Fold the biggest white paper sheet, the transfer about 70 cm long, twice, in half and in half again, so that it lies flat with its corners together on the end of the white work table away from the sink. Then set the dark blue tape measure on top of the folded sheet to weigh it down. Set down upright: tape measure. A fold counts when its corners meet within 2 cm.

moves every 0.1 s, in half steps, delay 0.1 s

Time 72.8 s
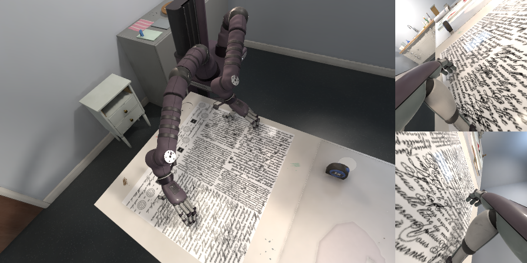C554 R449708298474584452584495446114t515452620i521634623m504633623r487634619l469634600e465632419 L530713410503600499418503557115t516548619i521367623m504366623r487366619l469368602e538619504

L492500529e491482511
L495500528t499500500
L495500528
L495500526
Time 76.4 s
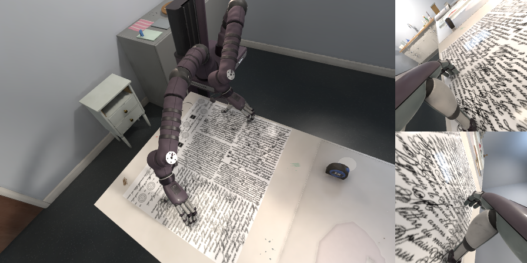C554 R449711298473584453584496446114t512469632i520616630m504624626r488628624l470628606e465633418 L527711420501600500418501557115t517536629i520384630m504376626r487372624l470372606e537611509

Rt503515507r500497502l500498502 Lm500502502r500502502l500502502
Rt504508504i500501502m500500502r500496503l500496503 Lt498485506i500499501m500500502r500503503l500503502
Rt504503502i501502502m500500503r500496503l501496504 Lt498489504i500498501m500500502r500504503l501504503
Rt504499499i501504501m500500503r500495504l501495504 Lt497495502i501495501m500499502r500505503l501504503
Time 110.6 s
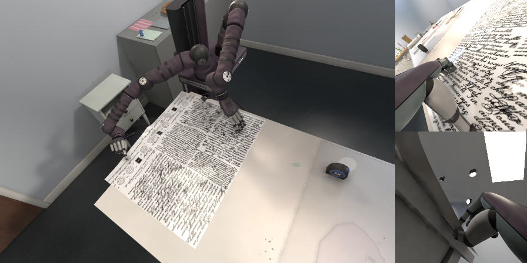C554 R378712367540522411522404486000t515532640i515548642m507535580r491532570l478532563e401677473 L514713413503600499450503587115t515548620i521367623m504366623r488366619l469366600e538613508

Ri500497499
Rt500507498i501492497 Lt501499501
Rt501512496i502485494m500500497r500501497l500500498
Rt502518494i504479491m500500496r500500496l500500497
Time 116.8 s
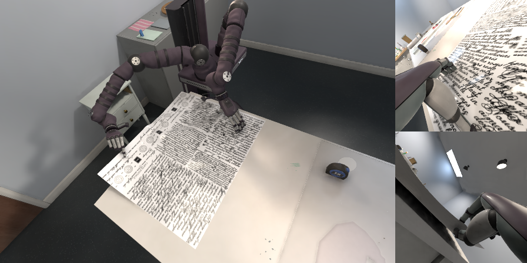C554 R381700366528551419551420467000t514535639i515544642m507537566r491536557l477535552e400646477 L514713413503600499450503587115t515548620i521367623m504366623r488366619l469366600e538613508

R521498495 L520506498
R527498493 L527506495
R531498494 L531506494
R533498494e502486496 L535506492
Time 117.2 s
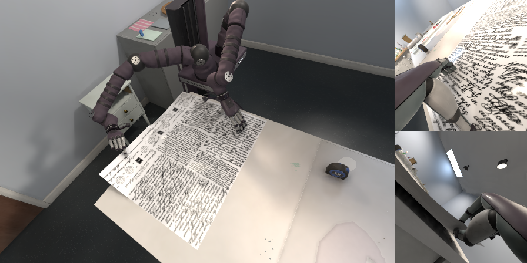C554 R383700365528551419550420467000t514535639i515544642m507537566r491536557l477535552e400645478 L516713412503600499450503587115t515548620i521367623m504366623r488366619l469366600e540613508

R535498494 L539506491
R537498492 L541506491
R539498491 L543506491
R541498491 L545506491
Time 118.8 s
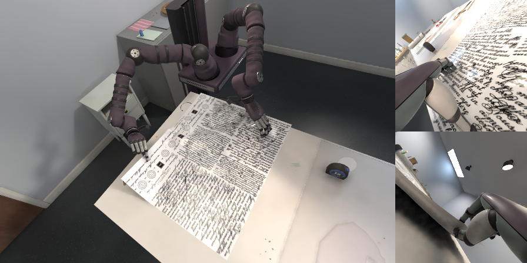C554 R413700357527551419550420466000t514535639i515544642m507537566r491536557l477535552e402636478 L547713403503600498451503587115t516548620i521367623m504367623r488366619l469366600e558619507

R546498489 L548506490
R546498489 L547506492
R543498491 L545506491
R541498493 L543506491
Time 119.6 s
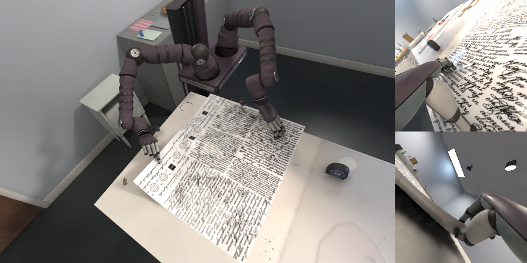C554 R427700354527552419550420466000t515535639i515544642m507537566r491536557l477535552e402636477 L561713399503600499451503587115t516548620i521367623m504367623r488366619l469366600e565624506

R531498496 L533502494m499500501
R527496495 L529502495
R523496497 L525504497
L516504500
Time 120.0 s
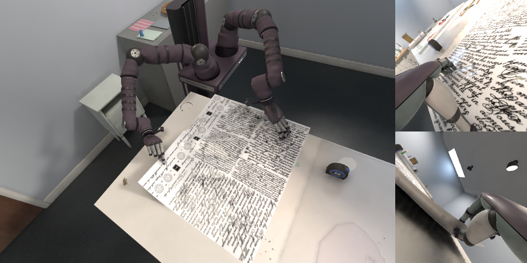C554 R433700352526552418550420466000t515535639i515544642m507537566r491536557l477535552e402636476 L567713397503600499452503588115t516548620i521367623m503367623r488366619l469366600e568627506

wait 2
R502498502 Lm500500501
hold
L503500504
L503488508
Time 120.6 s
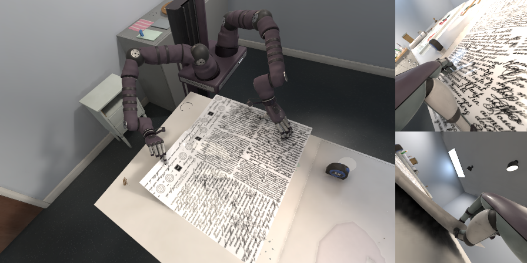C554 R435700352526552418550420466000t515535639i515544642m507537566r491536557l477535552e402636476 L569713397503600498452503588115t516548620i521367623m504366624r488366619l469366600e569627506

L503472512
L502454516
L500444516t500500499m500500499
L500446516t500501499
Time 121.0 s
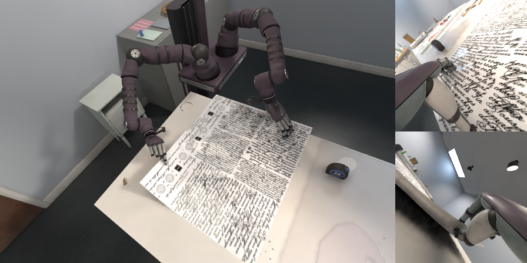C554 R435700352527552419550420466000t515535639i515544642m507537566r491536557l477535552e402636476 L569710398503600499452503588115t515547621i521367623m504366624r488366619l469366600e569624508

L498456514
L501472510
hold
L501496504
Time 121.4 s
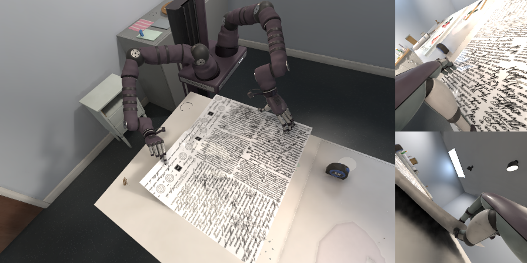C554 R435700352527552418550420466000t515535639i515544642m507537566r491536557l477535552e402636476 L569702400503600498452503588115t515548620i521367623m504367623r488366619l469366600e570620511

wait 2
Li500500501
Lt500497503i498504504m500513504r500504502
Lt500490509i496512510m500553503r499537508l499515512
Lt500482514i495519514m501585479r501582492l500561521
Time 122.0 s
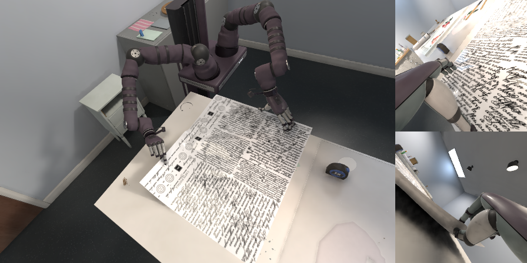C554 R435700352526552419550420466000t515535639i515544642m507537566r491536557l477535552e402636476 L569701400503600499452502588115t515548621i521367625m504369624r488367619l469366600e570619511

Lt500481514i496519513m503577456r503589463l506595492
Lm499542460r504559446l510581451
Lt500493504m500512480l508537447
Lt500498501m501502492r501504484l504505469
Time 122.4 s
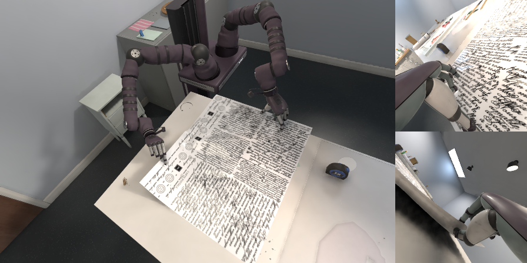C554 R435700352526552419550420466000t515535639i515544642m507537566r491536557l477535552e402636476 L569702400503600499452502588087t515527636i515388640m505462589r490464588l474464595e570619511

Li500501500m501501495r500500495
L499496506500498502500t500493502i500509500r500500497l501500496
L502492516503496506500t500489503i500512500
L503486527504492513500t500486502i500511500m500501499e508486513
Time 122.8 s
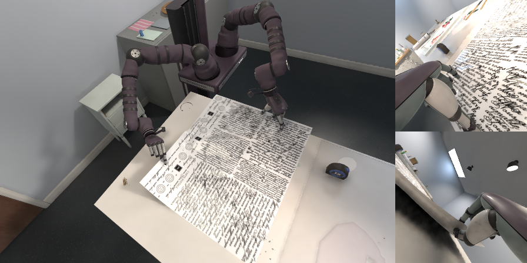C554 R435700352526552419550420466000t515535639i515544642m507537566r491536557l477535552e402636476 L569701401502600499452502587077t515522638i515396641m506464580r491468570l478469563e571619512

L506480535506490517500t500488501i500511500
L505478539506488519500i500511500
L505476541506486519500i500511500
L505478545507486521500i500511500
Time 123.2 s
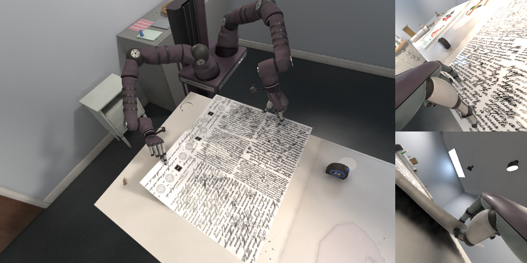C554 R435700352527552419550420466000t515535639i515544642m507537566r491536557l477535552e402636476 L569699405494600502447495585056t515508642i515409641m506465580r491468570l478468563e573616515

L505476545507484523500t500497498i500512500
L506478549509484525500t500492499i500512500
L504478551509484525500t500490500i500506500
L502480553511482528500t500490500i500505500
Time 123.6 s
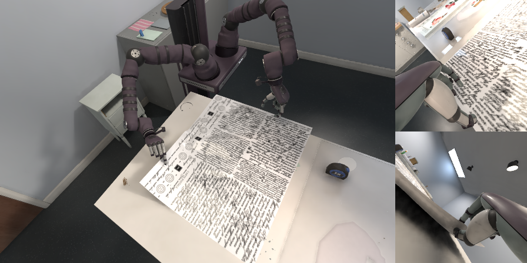C554 R435700352527552419550420466000t515535639i515544642m507537566r491536557l477535552e402636476 L569694414478597505440483578041t515501640i515425641m506465580r491468570l478468563e580612522

L500482552511482528500t500490500i500503500
L500484552510480530500t500492500
L497488554510480530500t500497500i500502500
L497490556510480531500t501493499i501514496m500500498r500500498l500500498
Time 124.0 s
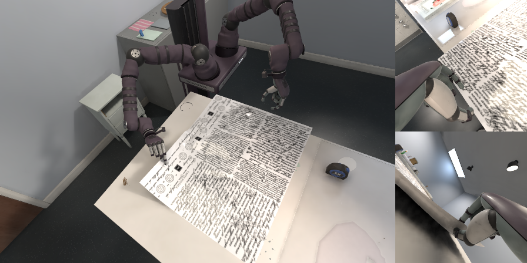C554 R435700352527552419550420466000t515535639i515544642m507537566r491536557l477535552e402636476 L568692422464593507436470571029t515490640i515429641m506465580r491468570l478468563e585611527

L493494554510480531500t500499500i499500500m500500501r501500500l499500500
L492496551510480533500t500498500i500497501m500500501r500500501l500500501
L488502549512478534500i499492502l500500501e542516533
L486504549512478534500e548528532
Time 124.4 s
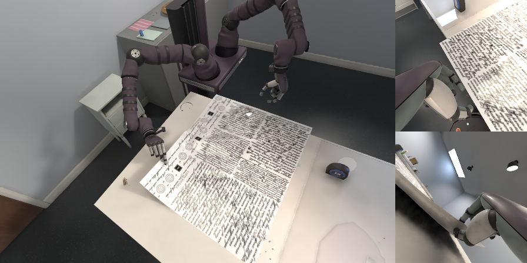C554 R435700352527552419550420466000t515535639i515544642m507537566r491536557l477535552e402636476 L566690431446584506435453560024t515487640i515432640m506465580r492468570l477469562e591610534

L484508546512478534500e552534533
L486508547512478534500e552538535
L484512546512478534500e554542537
L484516548512478534500e554546539
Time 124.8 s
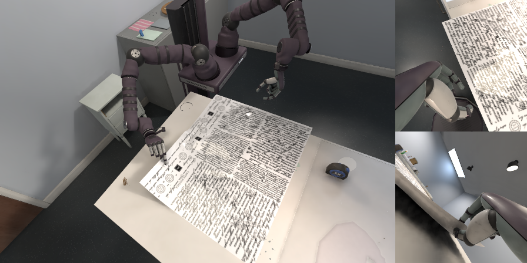C554 R435700352527552419550420466000t515535639i515544642m507537566r491536557l477535552e402636476 L563691439429570503439436547024t515486640i515429641m506465580r491468570l478468563e600615540

L482518548510480533500e552550539
L480522546510480533500e549554540
L478524546510480533500e547556540
L474526545512478532500
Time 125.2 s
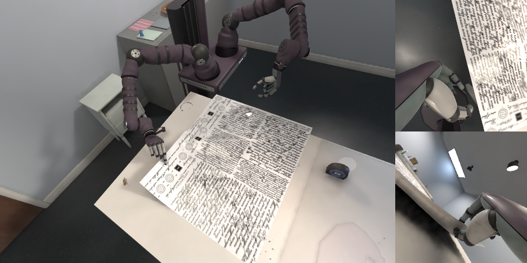C554 R435700352527552419550420466000t515535639i515544642m507537566r491536557l477535552e402636476 L559693447416555497448422535024t515486640i515429641m506465580r491468570l478468563e609623548

L473526543512478532500e540556539
L471526543510480531500
L469526540508480531500e534562538
L465526540508482529500
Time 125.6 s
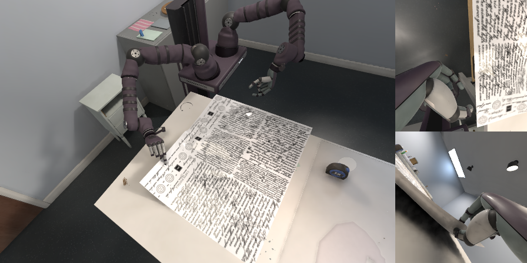C554 R435700352527552419550420466000t514535639i515544642m507537566r491536557l477535552e402636476 L554697454408538488460411523024t515486640i515429641m506465580r491468570l478468563e616632555

L461526538508482529500e526560533
L457526535509482527500e522564531
L452528530509484525500
L442530525507486523500
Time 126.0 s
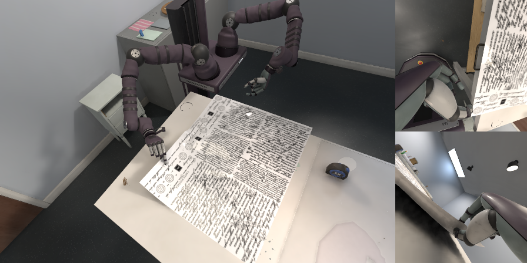C554 R435700352527552419550420466000t514535639i515544642m507537566r491536557l477535552e402636476 L547701460405522479475404514024t515486640i515429641m506465580r491468570l478468563e621642561

L435532518507486521500
L432534514508486519500
L434536510506488519500
L437534508506488517500
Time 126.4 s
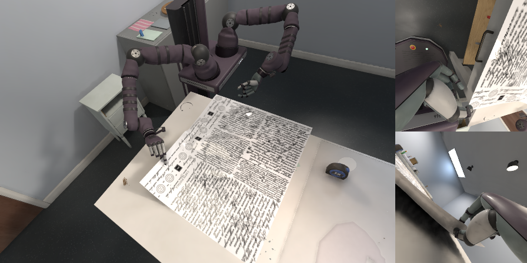C554 R435700352526552419550420466000t515535639i515544642m507537566r491536557l477535552e402636476 L536706462405510471487401507024t515486640i515429641m506465580r491468570l478468563e623651562

L443530507504490515500
L451524506504490513500
L469514504503494508500
hold
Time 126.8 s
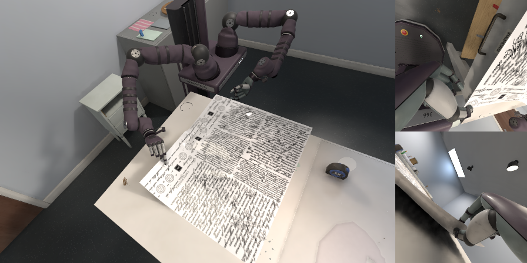C554 R435700352526552419550420466000t515535639i515544642m507537566r491536557l477535552e402636476 L525712463407501464497400503024t515486640i515429641m506465580r491468570l478468563e622659559

hold
hold
L513498510
L526496515
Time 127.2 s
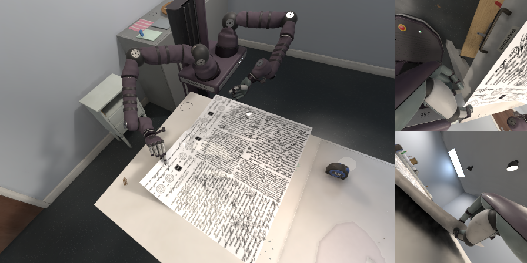C554 R435700352526552419550420466000t514535639i515544642m507537566r491536557l477535552e402636476 L524712463407501464498400503024t515486640i515429641m506465580r491468570l478468563e622659559

L541498523
L547500528
L547500528
L539500523e508498537
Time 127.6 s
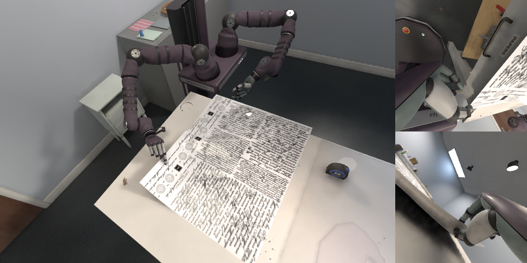C554 R435700352527552418550420466000t515535639i515544642m507537566r491536557l477535552e402636476 L531712467407501464498400503024t515486640i515429641m506465580r491468570l478468563e624660565

L524498515
hold
hold
hold
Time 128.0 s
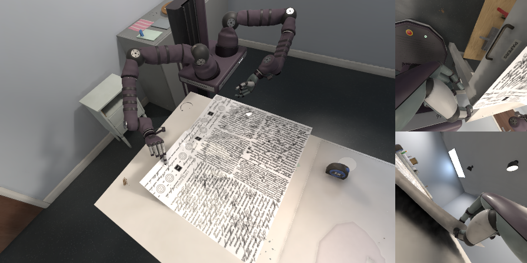C554 R435700352526552418550420466000t515535639i515544642m507537566r491536557l477535552e402636476 L535712469407501464498400503024t515486640i515429641m506465580r491468570l478468563e625660570

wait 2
L502502500500498498500
L502508498500496496500
L504514497501494492500e499492494
L505520493503490488500e499490490
L507524489504488484500e498486486
